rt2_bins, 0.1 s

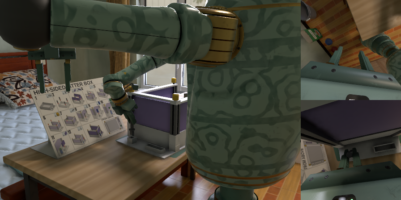R 493 -244 889, -13 -49 -86, -97 26 0, 12. L 441 249 1131, 0 0 -100, -75 -66 0, 51. Base. Camera -84 774 1265, 42 -88 -23, -90 -43 0

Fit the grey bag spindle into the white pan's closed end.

0 128 128 127 130 127 128 255 128 128 128 128 128 128 137 128 128 128
